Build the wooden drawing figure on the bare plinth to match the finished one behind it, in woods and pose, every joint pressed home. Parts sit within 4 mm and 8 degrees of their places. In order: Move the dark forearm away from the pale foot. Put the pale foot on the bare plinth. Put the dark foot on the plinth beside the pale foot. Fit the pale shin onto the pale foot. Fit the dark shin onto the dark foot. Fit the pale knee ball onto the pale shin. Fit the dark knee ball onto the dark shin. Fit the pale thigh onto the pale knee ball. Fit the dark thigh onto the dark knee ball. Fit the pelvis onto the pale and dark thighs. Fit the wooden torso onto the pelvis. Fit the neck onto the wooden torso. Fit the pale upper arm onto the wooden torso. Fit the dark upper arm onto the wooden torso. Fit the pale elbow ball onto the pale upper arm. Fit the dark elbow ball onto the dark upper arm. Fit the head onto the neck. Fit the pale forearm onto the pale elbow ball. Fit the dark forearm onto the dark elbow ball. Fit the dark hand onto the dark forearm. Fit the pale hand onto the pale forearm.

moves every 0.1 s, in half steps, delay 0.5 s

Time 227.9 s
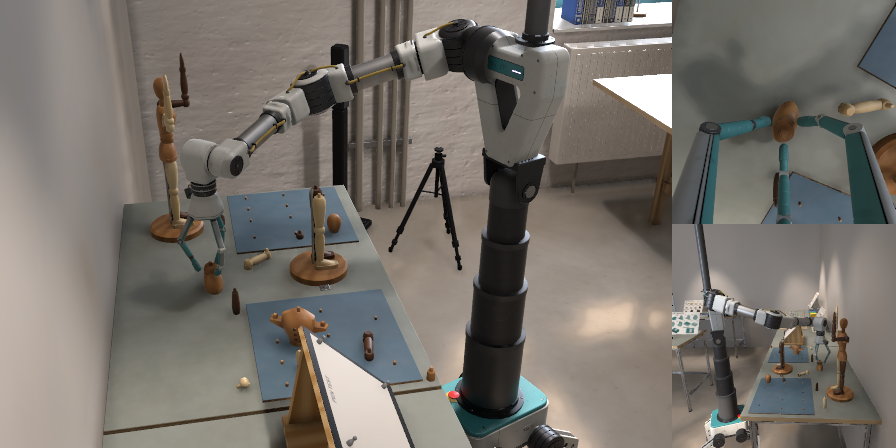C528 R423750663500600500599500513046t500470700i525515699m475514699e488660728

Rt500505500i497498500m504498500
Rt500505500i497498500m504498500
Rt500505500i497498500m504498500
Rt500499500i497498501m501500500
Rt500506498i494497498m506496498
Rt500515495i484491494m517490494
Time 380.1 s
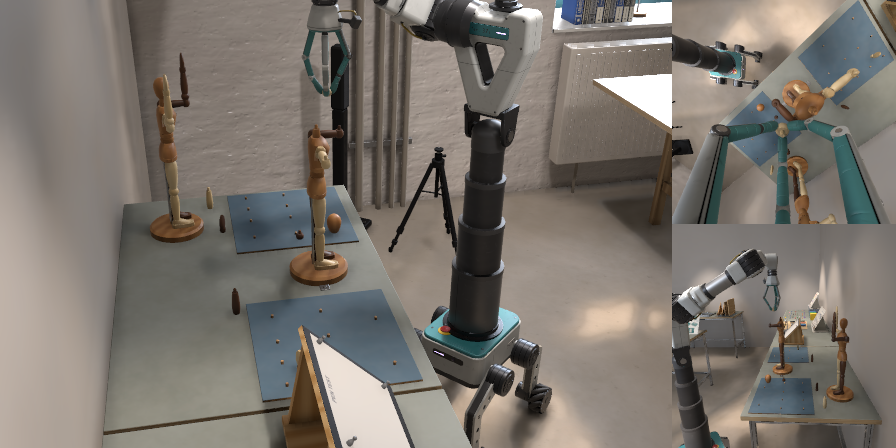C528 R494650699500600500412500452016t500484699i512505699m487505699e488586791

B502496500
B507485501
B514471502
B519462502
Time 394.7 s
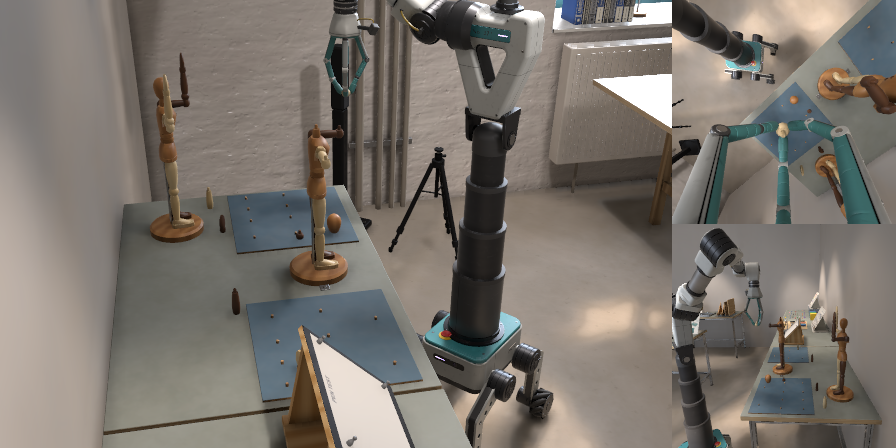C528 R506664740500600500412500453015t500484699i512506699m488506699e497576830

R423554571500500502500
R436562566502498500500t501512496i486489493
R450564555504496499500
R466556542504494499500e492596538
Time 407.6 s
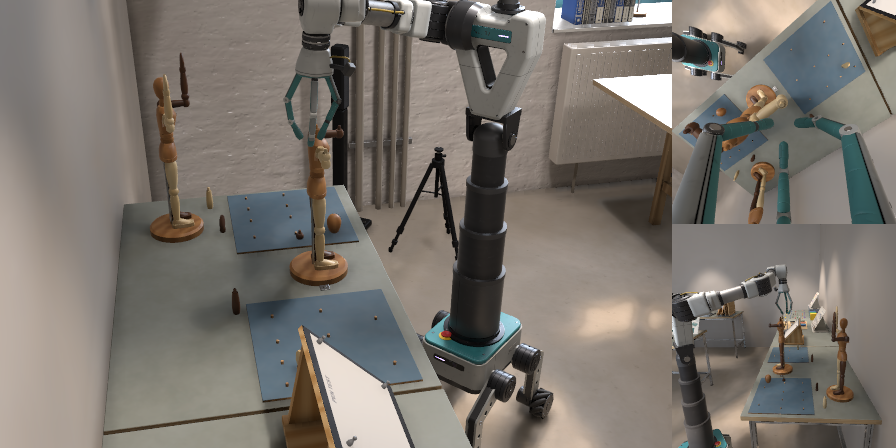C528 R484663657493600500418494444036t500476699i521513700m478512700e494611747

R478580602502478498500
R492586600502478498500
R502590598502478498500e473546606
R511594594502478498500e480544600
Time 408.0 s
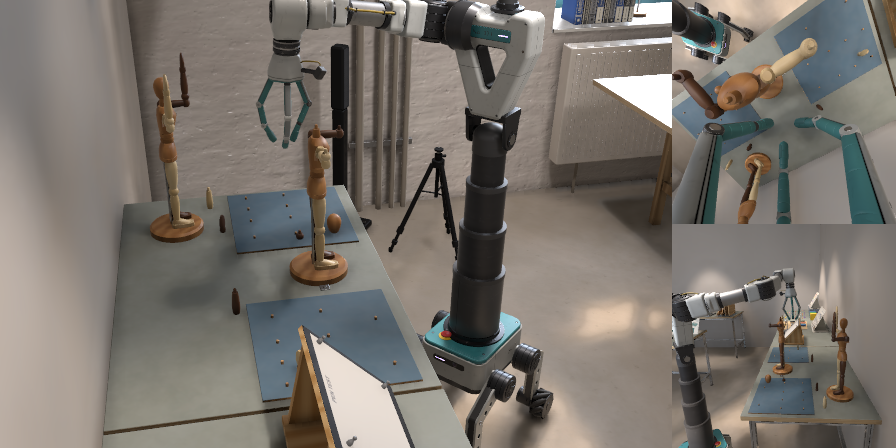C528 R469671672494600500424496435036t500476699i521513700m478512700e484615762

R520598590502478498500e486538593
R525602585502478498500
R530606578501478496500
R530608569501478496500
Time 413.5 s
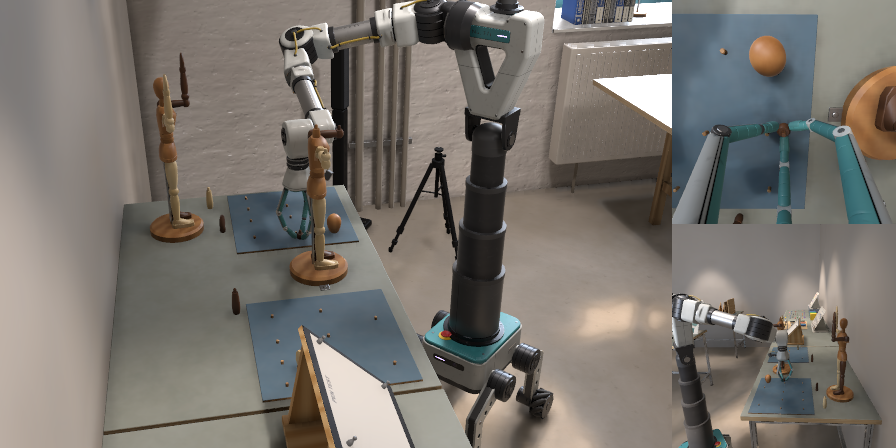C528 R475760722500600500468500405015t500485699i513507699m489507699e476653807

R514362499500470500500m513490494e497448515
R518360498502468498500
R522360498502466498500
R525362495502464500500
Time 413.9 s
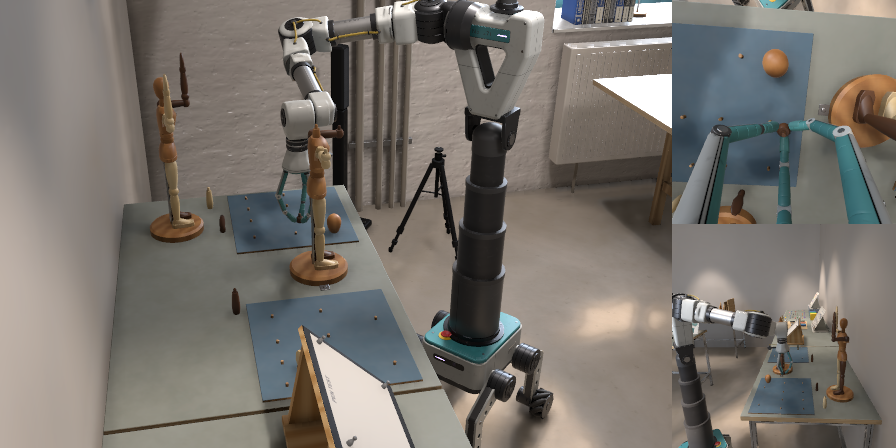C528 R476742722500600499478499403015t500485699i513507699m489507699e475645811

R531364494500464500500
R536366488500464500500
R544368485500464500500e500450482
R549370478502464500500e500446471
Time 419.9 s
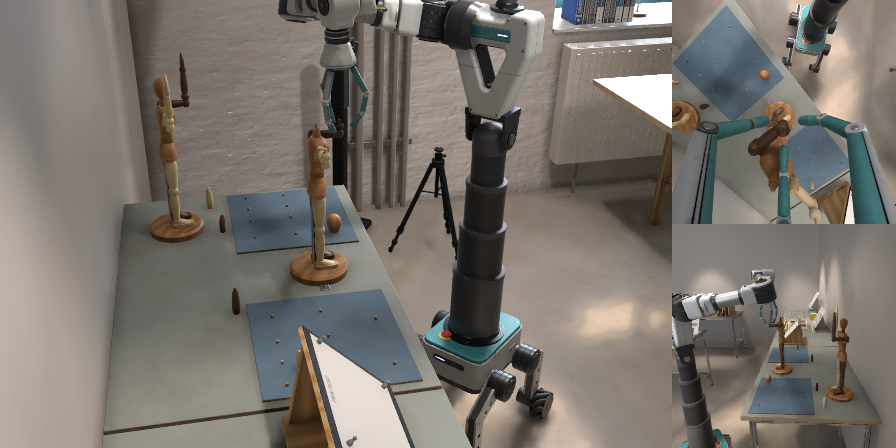C528 R503671698502600501552499415051t500468699i528516699m473516700e477616784

R476508572
R479538586500500502500
R484564593
R493582587e492542600
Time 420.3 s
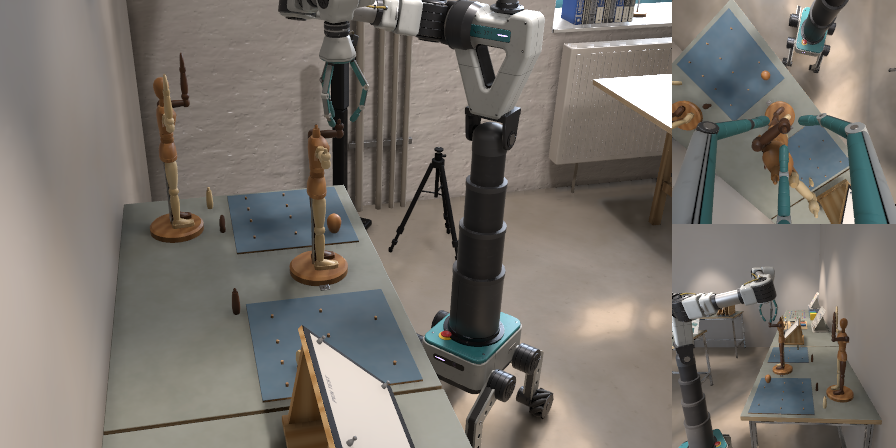C528 R502666700502600500552499415051t500468699i528516699m473516700e477614786

R499598576e496544591
R507608562
R510616549500500500500
R510620539
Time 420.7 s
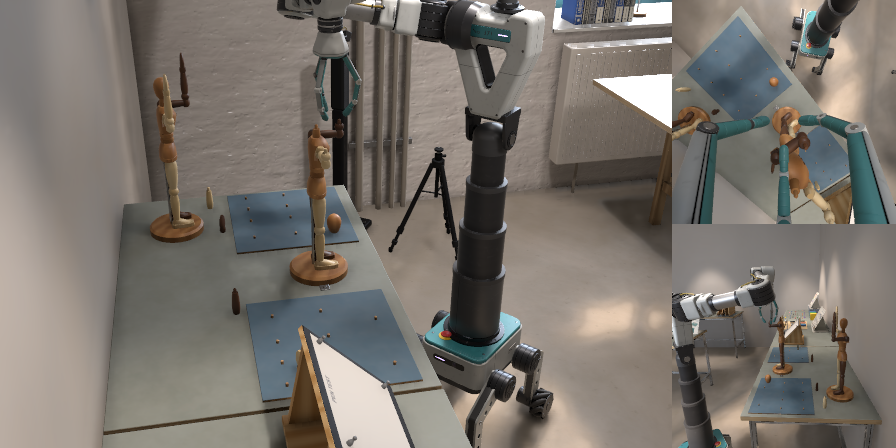C528 R498669711501600500552499415051t500468699i528516699m473516700e475616796

R511622533498500502500
R511624524
R510624518e504542528
R507626515e505544513
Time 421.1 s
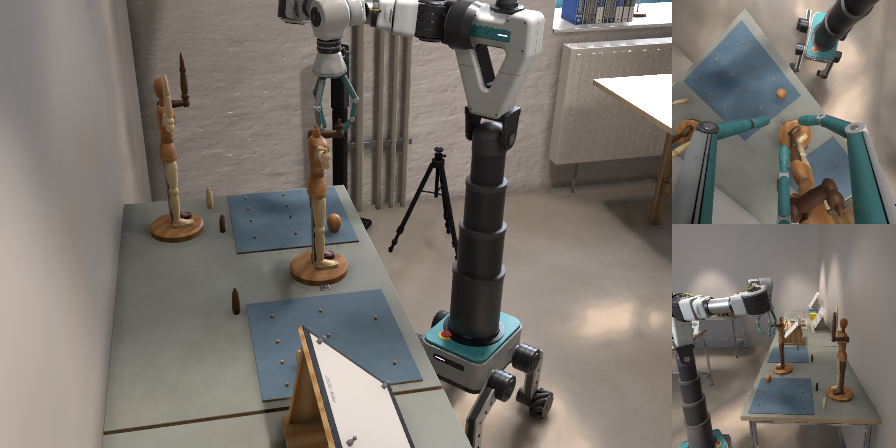C528 R497686724501600500552500415051t500468699i528516699m473516700e474624811

R506626511e504546511
R506624507e505550503
R505618505e504544501
R505604503
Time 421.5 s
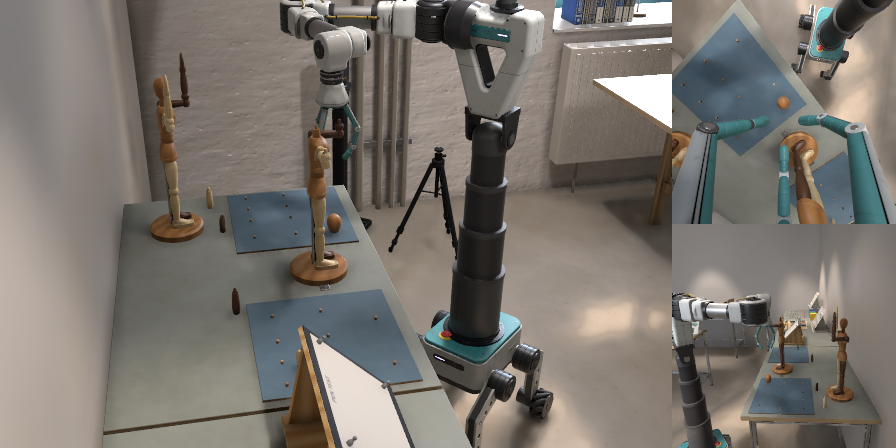C528 R498708730500600500552500415051t500468699i528516699m473516700e475633817

R504584501
R504556501
R504528501
R502510502
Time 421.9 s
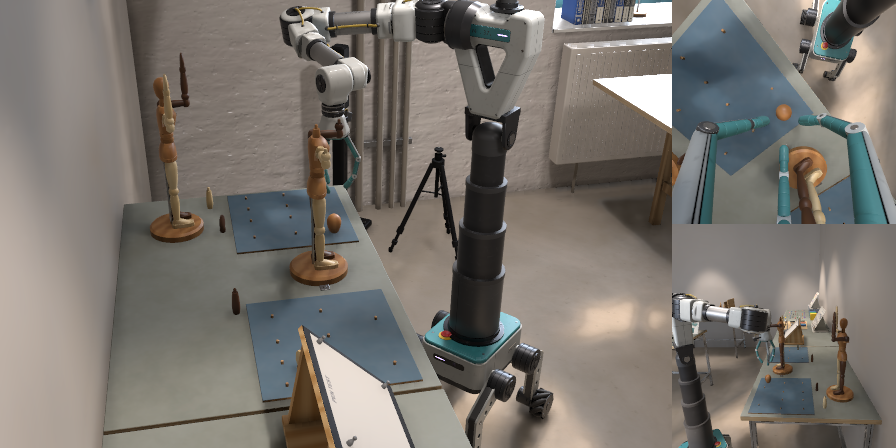C528 R499730731500600500552500415051t500468699i528516699m473516700e475641818

hold
hold
hold
hold
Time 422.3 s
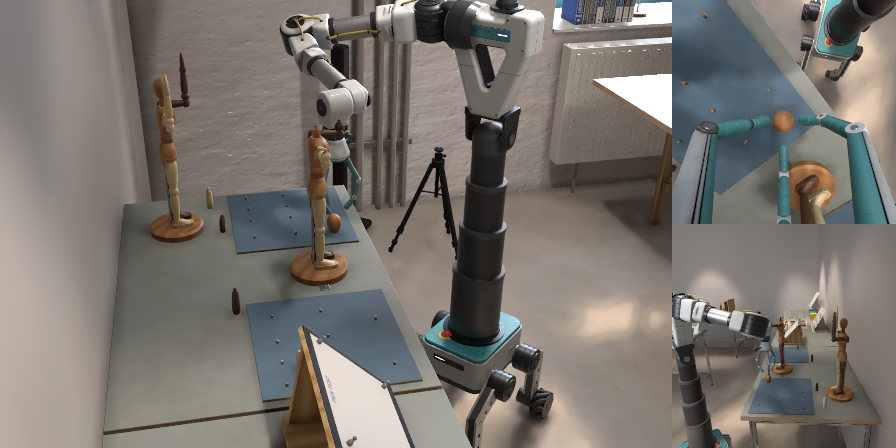C528 R499744731500600500552500415051t500468699i528516699m473516700e476647817

hold
hold
R502496500
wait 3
R502514500500500502500m501500500
R502530500t500504499i495497499m506497498
R504540499t500501500i499500500m501500500
R504538499m499501501
R504530499i502501501
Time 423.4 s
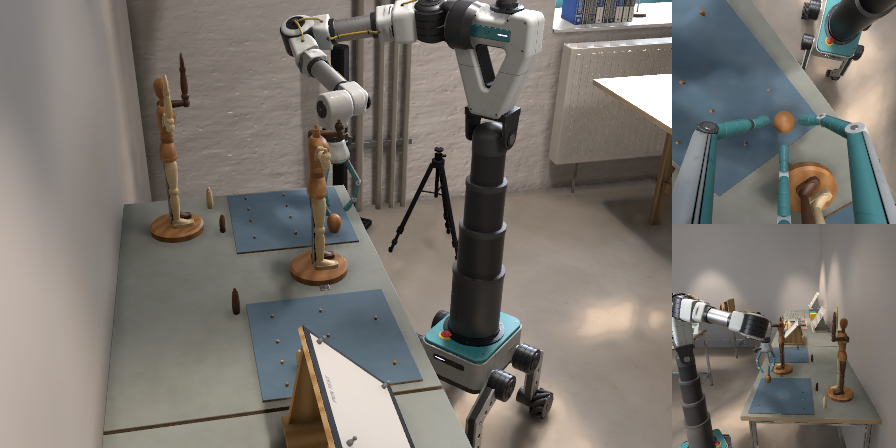C528 R499745731500600500552500415051t500468699i528516699m473516700e476647817

R502524500
hold
hold
hold
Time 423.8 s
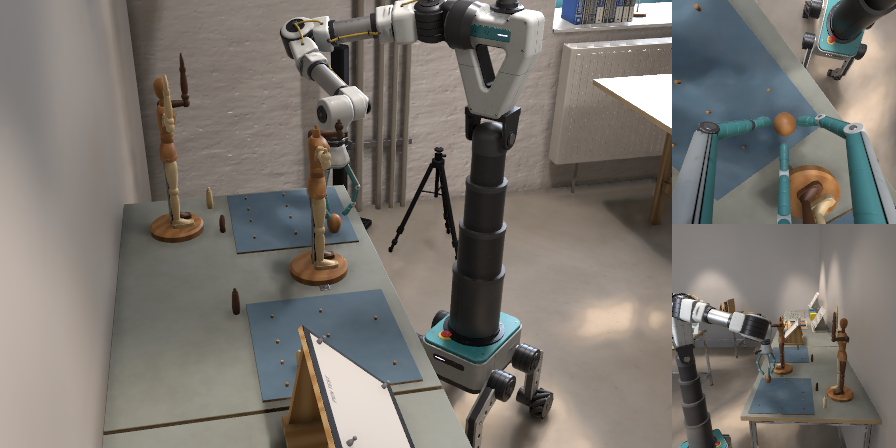C528 R499750731500600500552500415046t500470699i525515699m475515699e476650815

R504498501
hold
hold
hold
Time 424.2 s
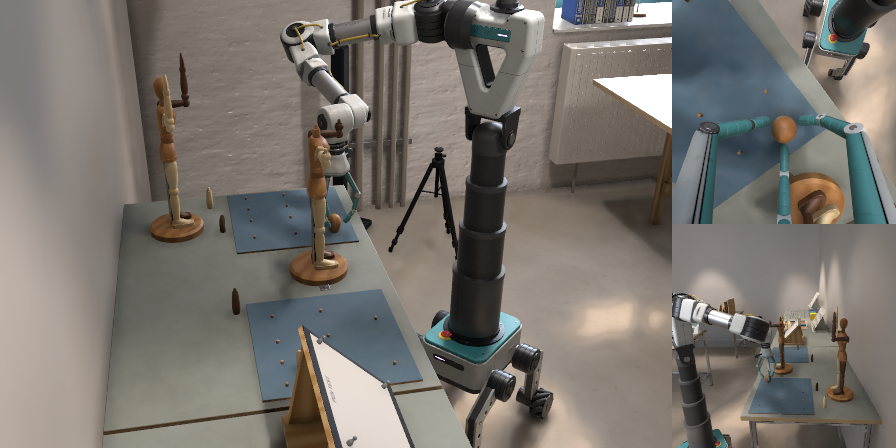C528 R499754731500600500552500415049t500469699i527516700m473516700e476652815

Rt500502500i497499500m503498499
Rt500504500i496498500m505497499
Rt500504500i496497500m505497500
Rt500504500i496497500m504497500
R502498500t500504500i496497500m504497500
Rt500504500i496498500m504497500
Rt500501500i498499500m502499500
Rt500506498i490495497m509495497
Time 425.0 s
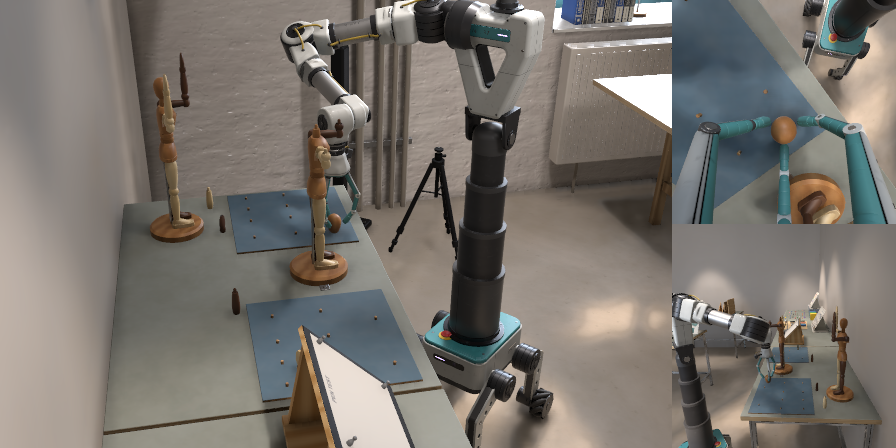C528 R499754731499600500552500415042t500472699i524514699m477514699e476652815

Rt500513496i483490494m517490494
Rt500516495i478488492m521487492
hold
Ri479487492m520488492
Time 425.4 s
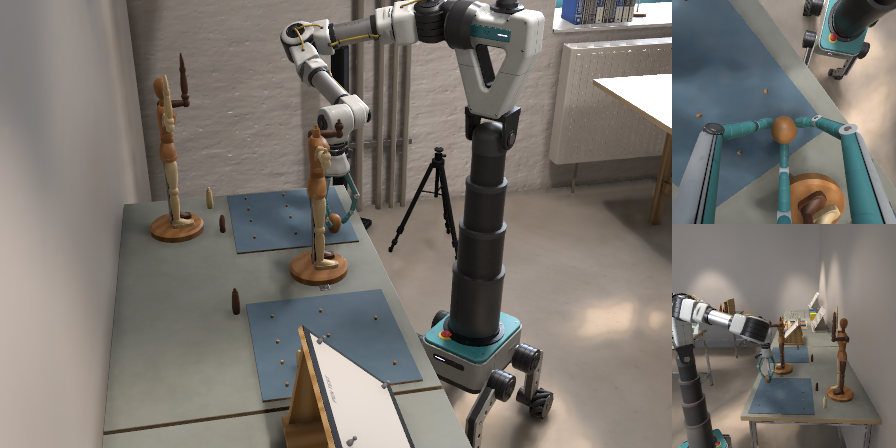C528 R499754731499600500552500415036t500475699i521512700m479512700e476652815

Ri480487492
hold
hold
R502472502
R502442500
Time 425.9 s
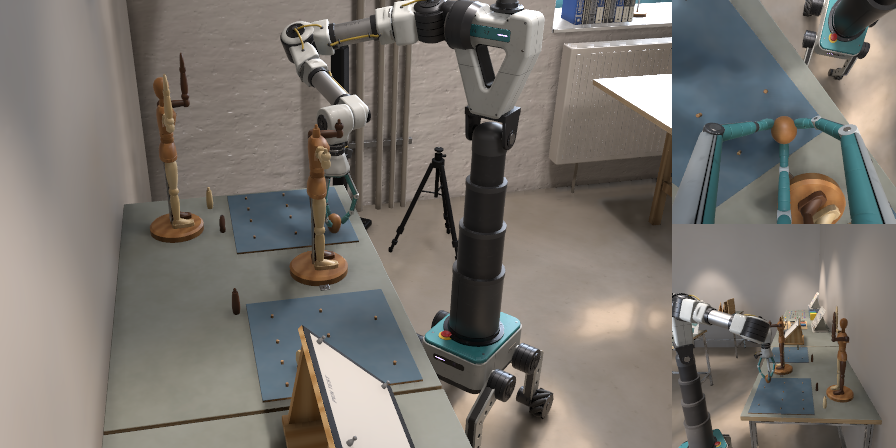C528 R499754731499600500552500415033t500477698i520512699m481511699e476652815

R502406500
R502382498e495450517
R501366496e495442515
R499358494
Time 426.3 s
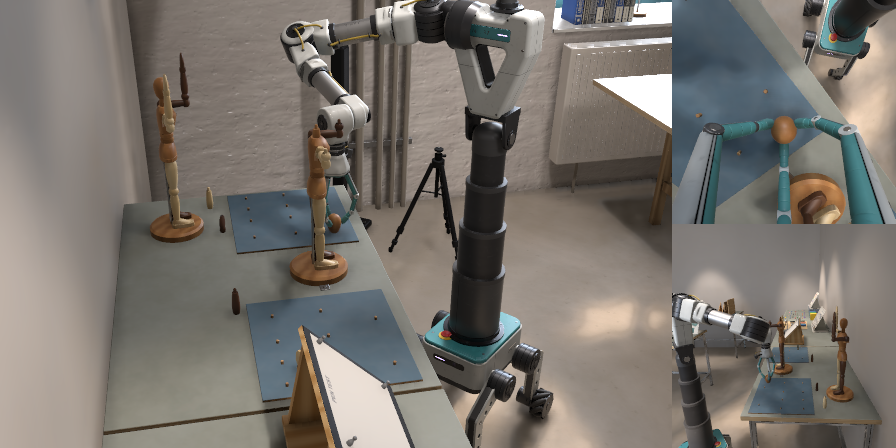C528 R499753731500600500552500415032t500477699i520512699m481511699e476651815

R496358491
R495358487502500500500
R492358483
R492360479
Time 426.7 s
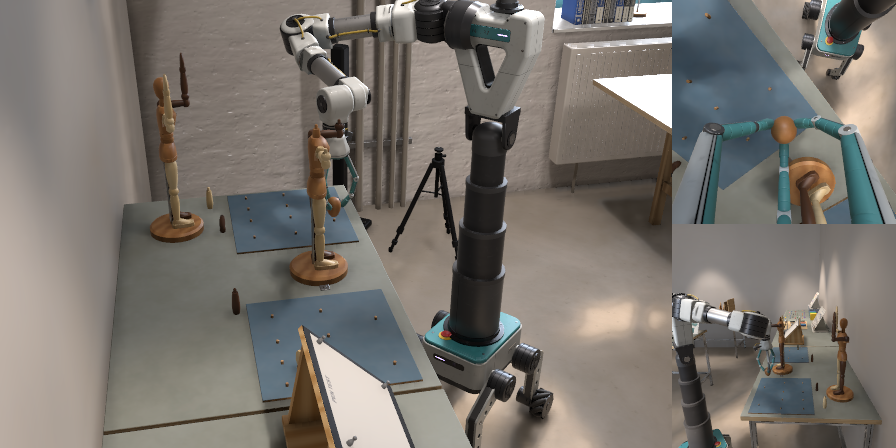C528 R498738731499600499552500415032t500477699i520512699m481511699e476647817

R489360474e498446480
R487362466e498442472
R483364458
R484368450
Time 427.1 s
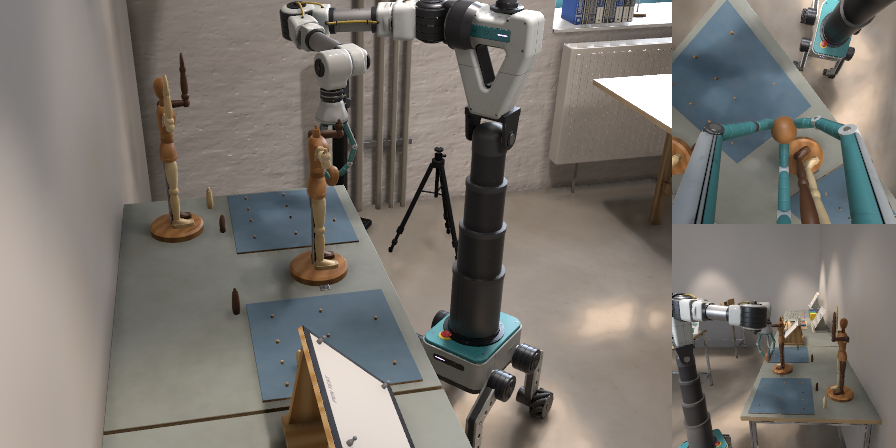C528 R497714729499600499552500415032t500477699i520511699m481511699e475637818

R481374438
R481380428
R483388416
R487398405e518436411
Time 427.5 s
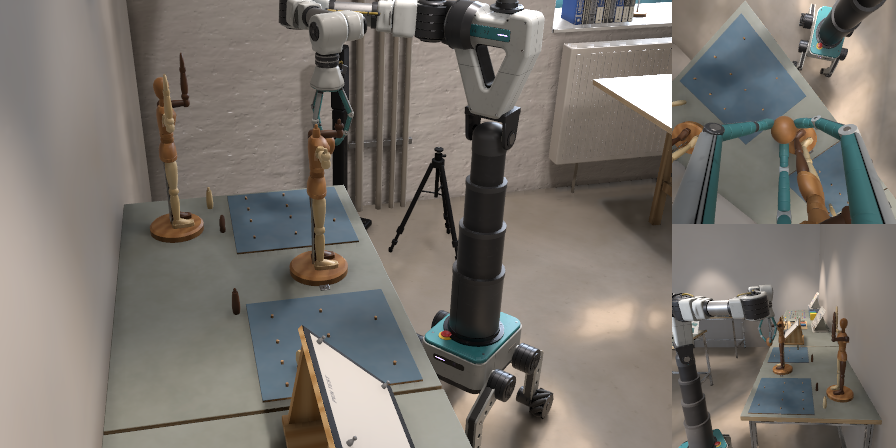C528 R494690724499600500552500415032t500477699i520511699m481511699e474628814

R493412393i480487492m520489492e527428403
R497424386e535426403
R504444387e540434404
R507464396e539452412
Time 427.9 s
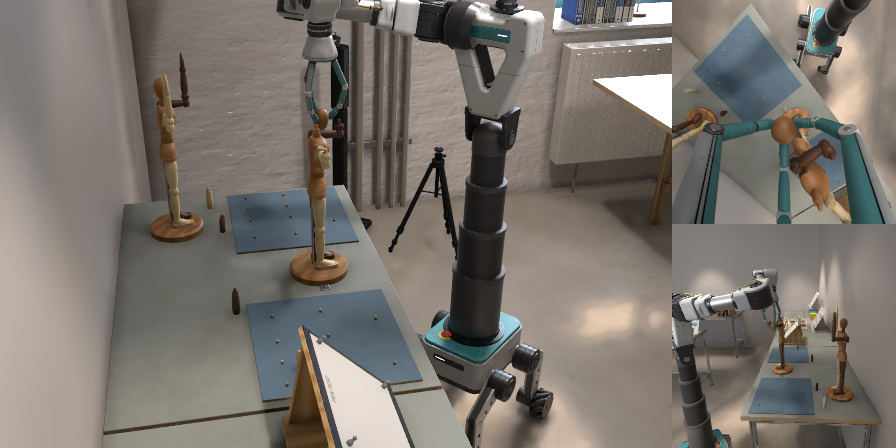C528 R490667712500600500552500415032t500477699i520511699m481511699e475617799

R507488423e527480433
R506508452
R505512476
hold
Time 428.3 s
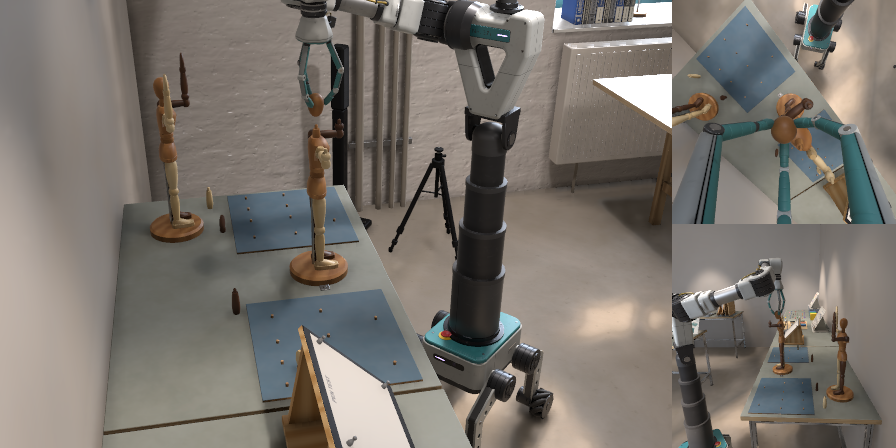C528 R488654693500600501552501415032t500477699i520511699m482511699e481604780

hold
R504498501498500500500
hold
hold
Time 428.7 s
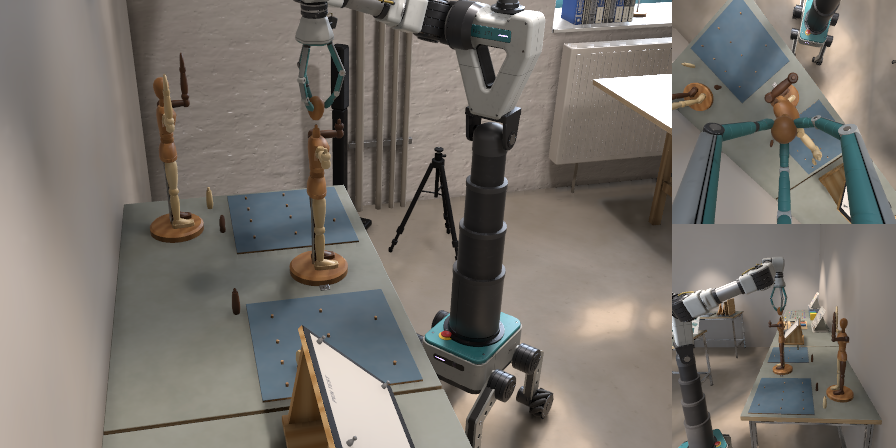C528 R489653682500600501552501415032t500477699i520511699m482511699e484601772

R504500501
R506502501
R506506501
R504510501
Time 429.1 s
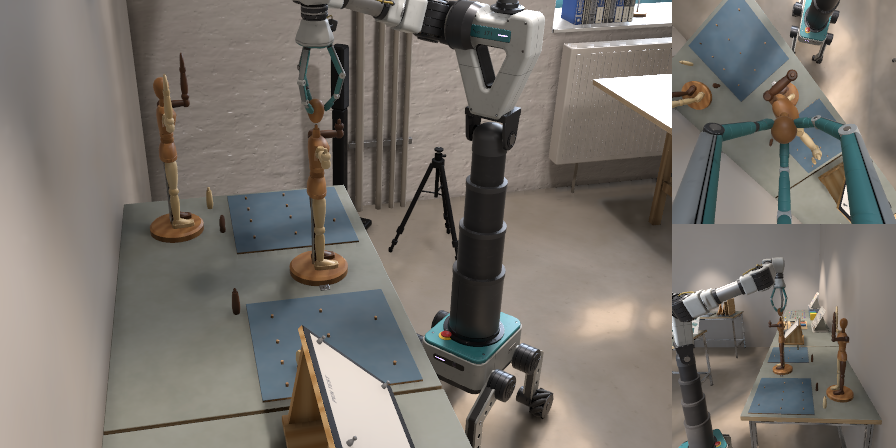C528 R489654682499600500552500415032t500477699i520511699m482511699e484602771

R504512499
R504512499
R504512499
R504512501
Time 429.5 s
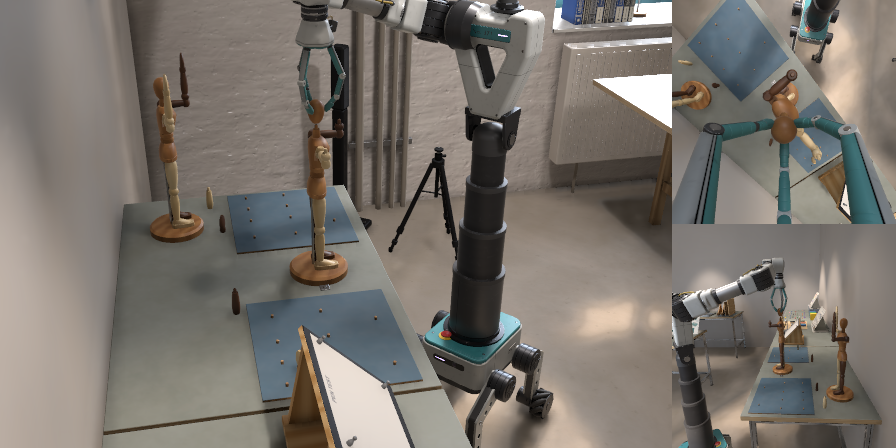C528 R489654682500600500552500415032t500477699i520511699m482511699e484602771

R504512501
R504512501
R504514501
R502496500i479488492m519488493
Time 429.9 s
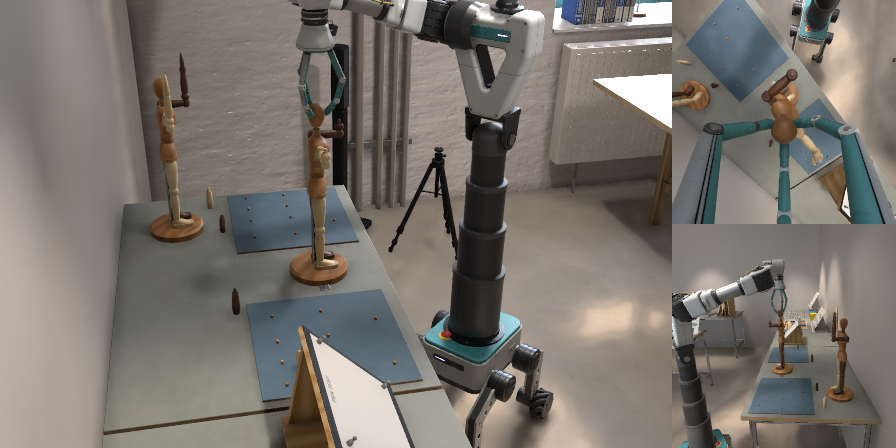C528 R489657681500600500552500415032t500477699i520511699m482511699e483603771

hold
R504496499
hold
hold
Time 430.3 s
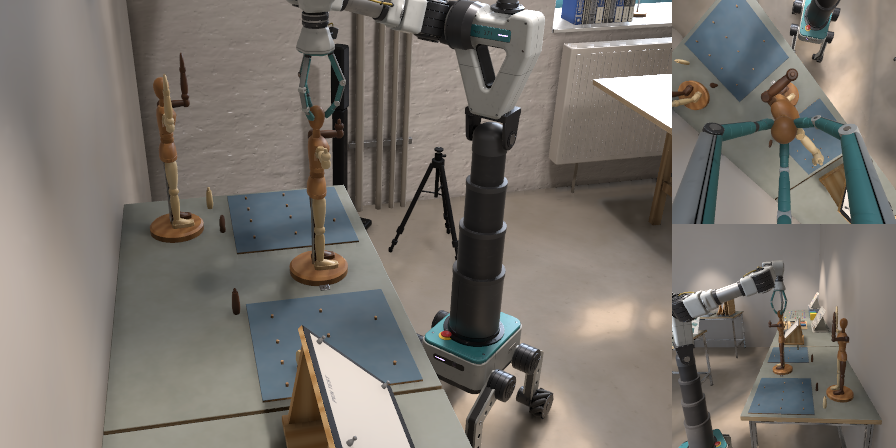C528 R489658682499600499552500415032t500477698i520511699m482511698e483604772

hold
Rt500509498i487492496m511493497
Rt500502500i498499500m502499500
Rt500499500i501500500m499500500
Rt500499500i501501500m499501500
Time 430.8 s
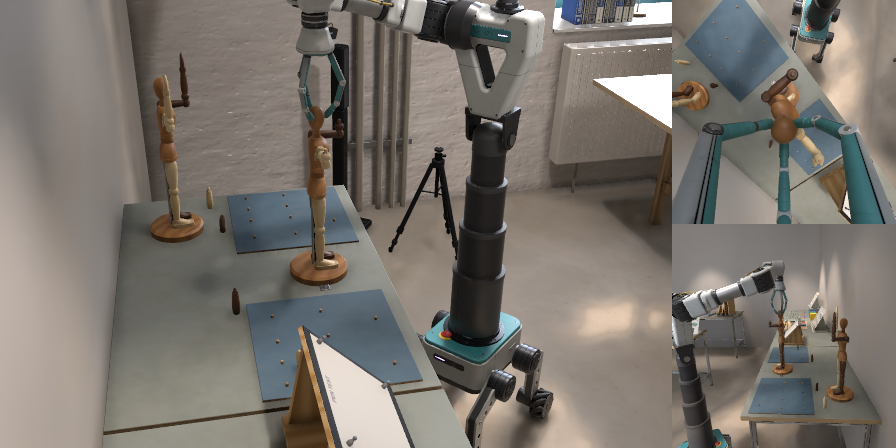C528 R489658682499600500552500415032t500476698i520511699m481511699e483604771

Rt500498499i501501499m499501499
Rt500498500i502501500m498501500
Rt500494500i505503500m494503500
Rt500495501
Rm495503500
Ri502501500
Ri501501500
hold
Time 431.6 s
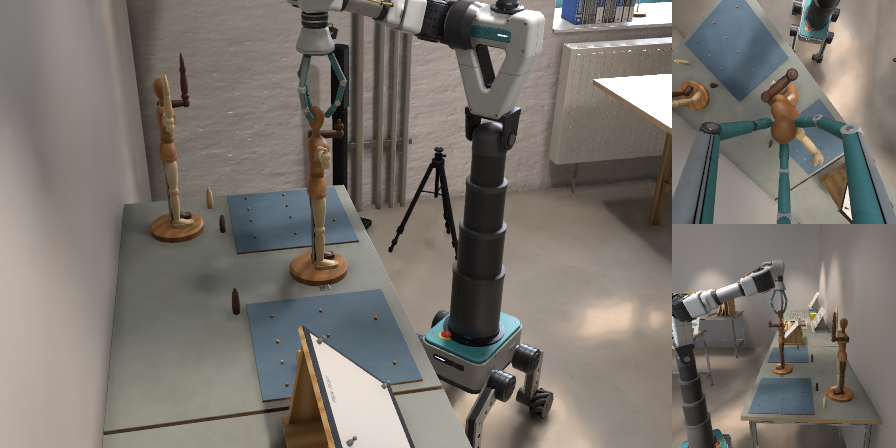C528 R489658681499600500552500415040t500473699i523513699m478513699e483604771

hold
hold
R504488501
R504466501
R502446502
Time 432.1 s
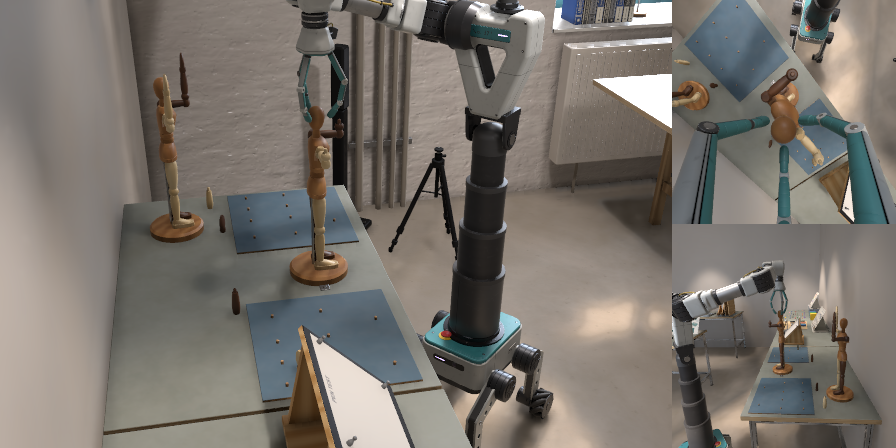C528 R489658681499600500552500415051t500468699i528516699m472516699e483604771

R501438506
R496448519
R488472539
R476500560e478508562
R465528581e468522584
R458550592e465536597
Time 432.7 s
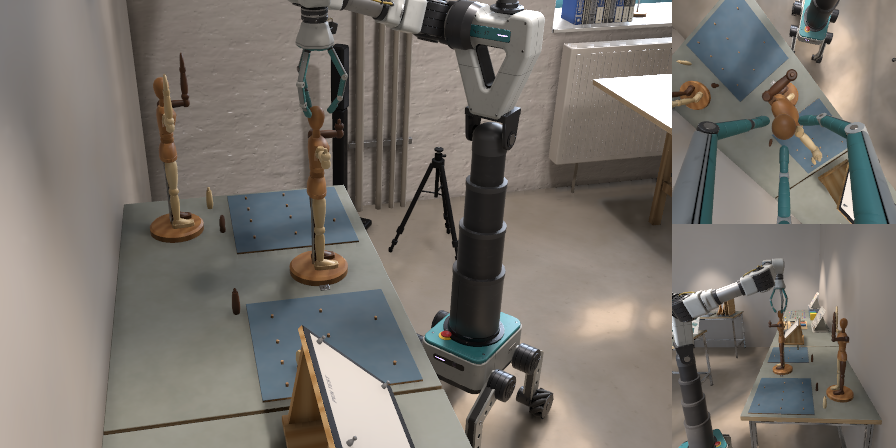C528 R489654682500600500552500415051t500468699i528516699m472516699e484603771

R454564597e466546603
R453572597e472548602
R452576595
R452576594
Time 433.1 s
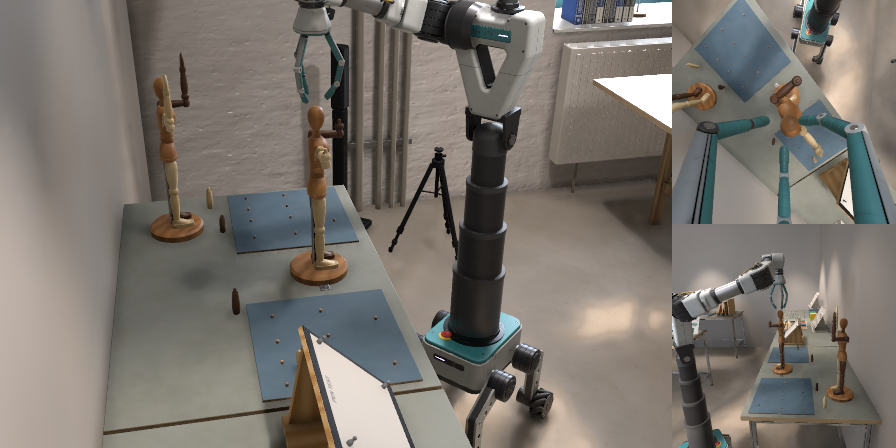C528 R486648687499600500552500415051t500468699i528516699m472516699e483601776

R451578592
R449580588
R449582588
R446582586
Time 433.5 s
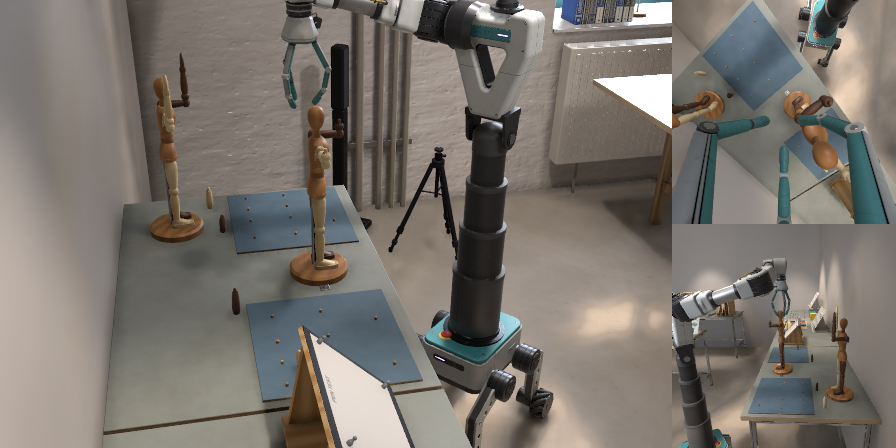C528 R478658703499600499552500415051t500468699i528516699m472516699e477607793

R446582585
R443582583e512538581
R443582581e516530576
R441584579
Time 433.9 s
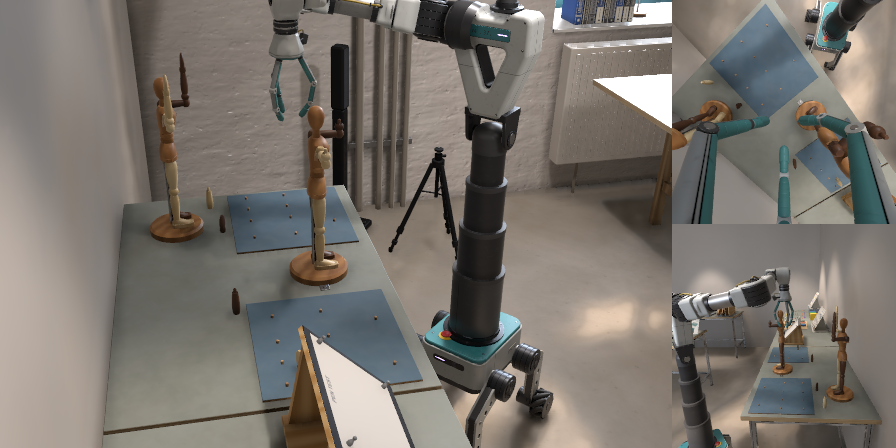C528 R469672719500600499552500415051t500468699i528516699m472516699e475616810

R438584578
R436584578
R436584576
R433584573
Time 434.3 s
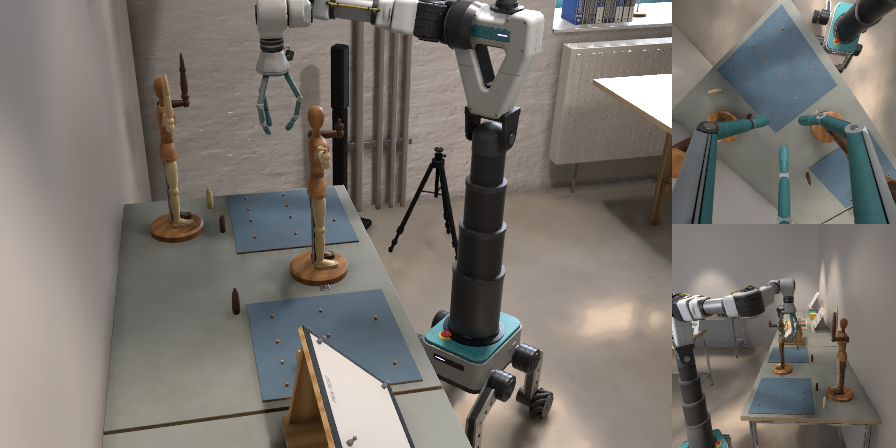C528 R459687734500600499552500415051t500468699i528516699m472516699e476624824

R428582570
R426582566
R423582563
R420582559
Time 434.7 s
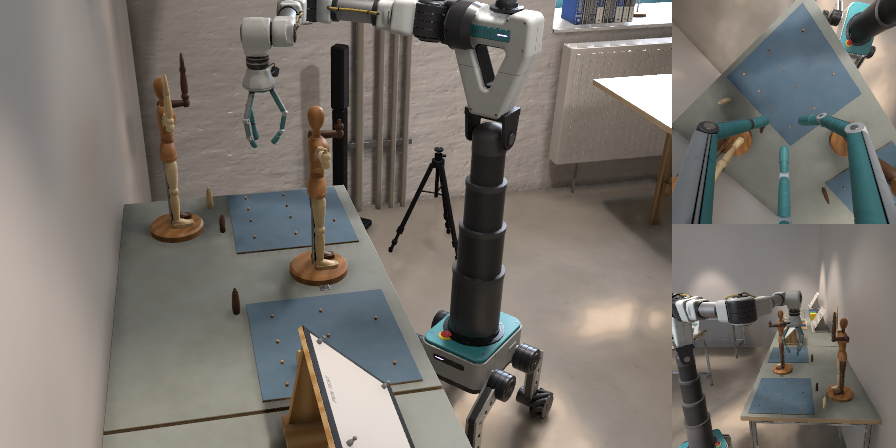C528 R448702748500600500552500415051t500468699i528516699m472516699e479629835

R415580552
R411578545e487512464
R409572535
R415562523
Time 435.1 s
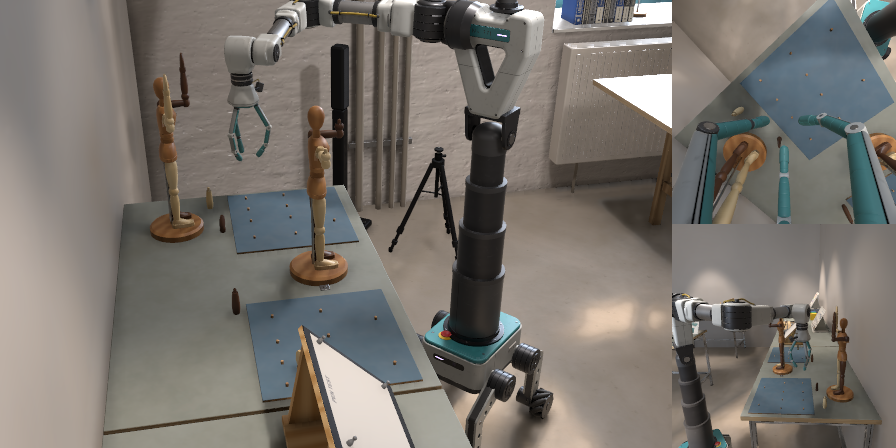C528 R436717760500600500552500415051t500468699i528516699m472516699e481633840

R431548510
R454534503
R475516499
hold
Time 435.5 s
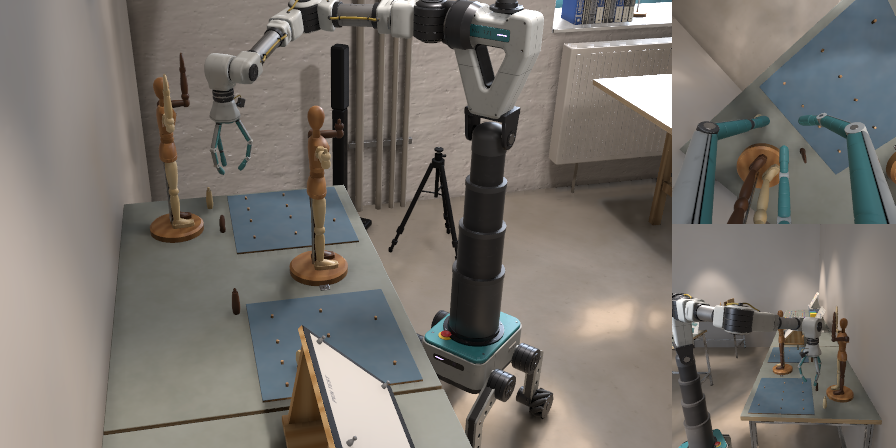C528 R421732770501600500552499415051t500468699i528516699m472516699e480636837

R502498500
hold
hold
hold
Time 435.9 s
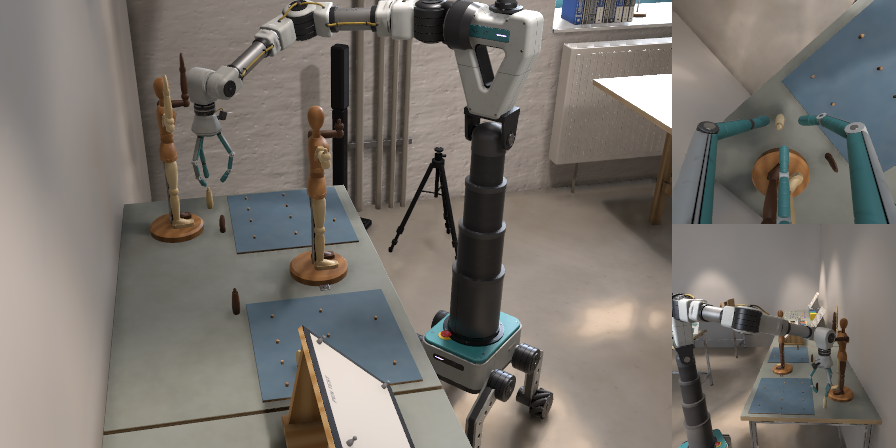C528 R408742773501600500552499415051t500468699i528516699m472516699e477639828

hold
hold
R506496501
hold
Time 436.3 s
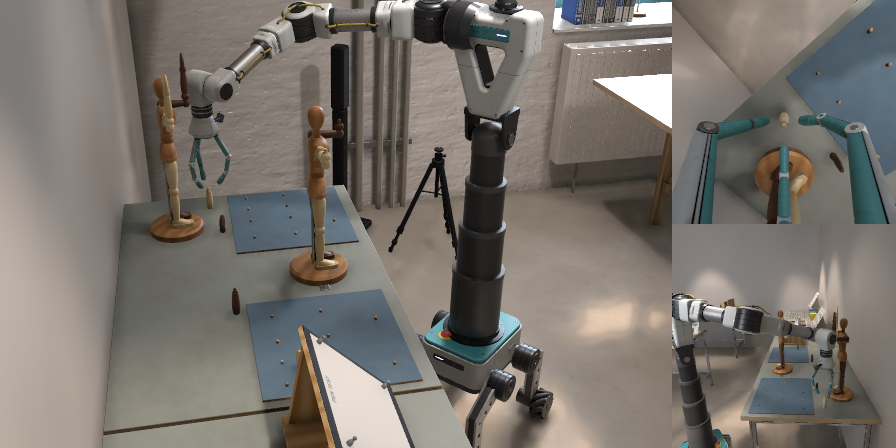C528 R406743772500600500552500415051t500468699i528516699m472516699e477639826

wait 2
R502516502t500501500i499499500m501499500
R502534502t500507500i494497500m505497500
R502548500t500511500i490495500m510494500
R502548500t500508498i490494498m510494498
R502544500t500501500i499500500m500500501
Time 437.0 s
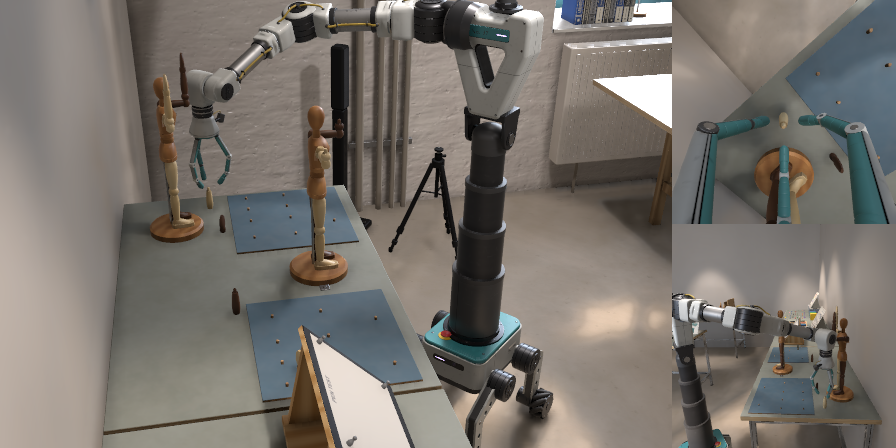C528 R406743772500600500552500415051t500468699i528516699m472516699e477639827

R504538501500500500500t500501501i499499501m501499501
R504530501t500509498i489493497m511493497
R504524501t500501500i499499500m502499500
Rt500498501
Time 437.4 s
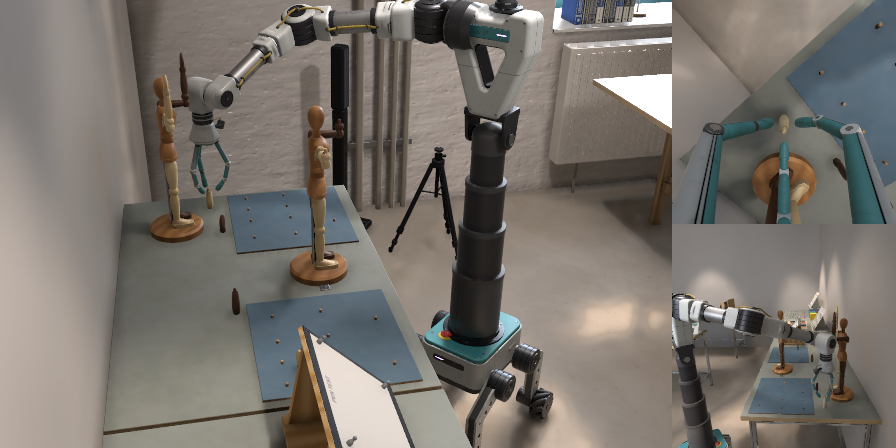C528 R406750772500600500552500415030t500478699i519511699m481511699e476642824

Ri506504502
R504498501
hold
hold
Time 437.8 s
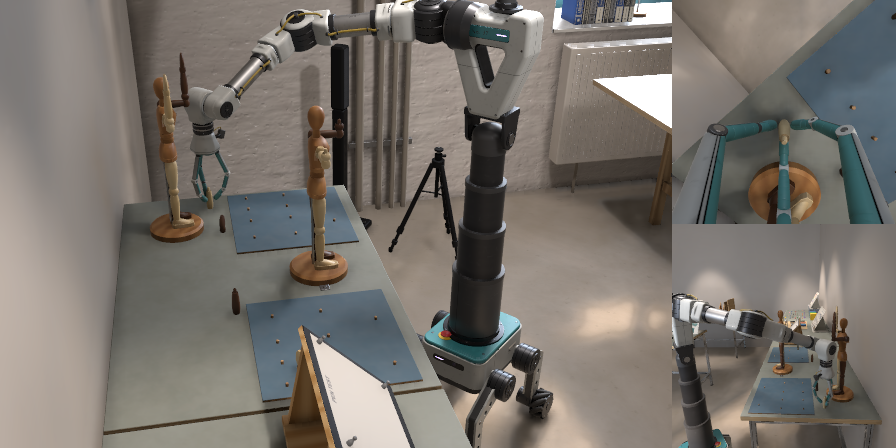C528 R406757772500600500552500415018t500483698i513507697m487507698e476645821

hold
hold
Rt500506500i496498500m504498500
hold
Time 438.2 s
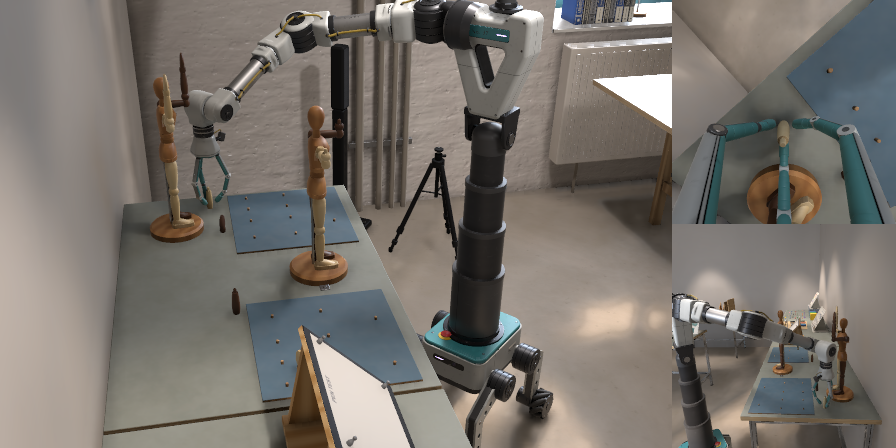C528 R406758772500600500552500415029t500479700i518511699m482510699e476645821

Rt500506500i496498500m504497500
Rt500506500i496498500m504497500
Rt500506500i496498500m504497500
Rt500501500i500499500m501500500
